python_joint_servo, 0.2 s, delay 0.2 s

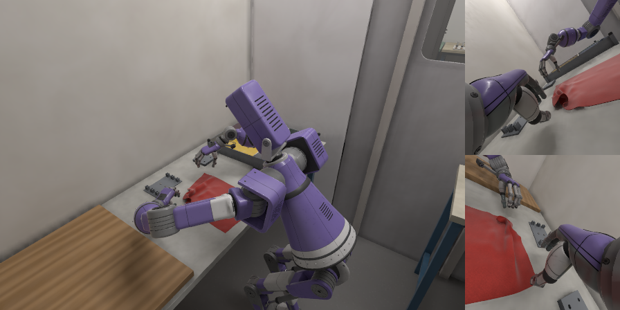R joints 89 47 -50 100 81 -56 -15, 582 -107 887, 15 20 -97, 56 79 25, 69, tips 15 5 124, 21 89 125, 4 89 125, -13 89 122. L joints 131 60 -131 90 22 44 55, 538 170 854, 21 -60 -78, -27 73 -63, 29, tips 14 -25 124, 21 -69 126, 4 -69 125, -13 -69 122. Torso joints 330. Base. Camera -336 856 1760, 52 -68 -52, -80 -59 -2
right.servo_j([1.548, 0.821, -0.880, 1.749, 1.413, -0.973, -0.259])
right.gripper.move(0.069)
right.move_thumb(0.015, 0.005, 0.124)
right.move_index(0.021, 0.089, 0.125)
right.move_middle(0.004, 0.089, 0.125)
right.move_ring(-0.013, 0.089, 0.122)
left.servo_j([2.286, 1.049, -2.294, 1.579, 0.379, 0.764, 0.955])
left.gripper.move(0.029)
left.move_thumb(0.014, -0.025, 0.124)
left.move_index(0.021, -0.069, 0.126)
left.move_middle(0.004, -0.069, 0.125)
left.move_ring(-0.013, -0.069, 0.122)
torso.move(0.330)
base.move(0.000, 0.000, 0.000)

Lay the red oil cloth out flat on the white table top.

right.servo_j([1.555, 0.822, -0.877, 1.754, 1.414, -0.979, -0.254])
right.gripper.move(0.070)
right.move_middle(0.004, 0.088, 0.125)
right.move_ring(-0.013, 0.090, 0.122)
left.servo_j([2.094, 0.972, -2.158, 1.421, 0.409, 0.972, 0.873])
left.gripper.move(0.034)
left.move_thumb(0.015, -0.023, 0.124)
left.move_index(0.021, -0.071, 0.126)
left.move_middle(0.004, -0.071, 0.125)
left.move_ring(-0.013, -0.071, 0.122)
torso.move(0.327)
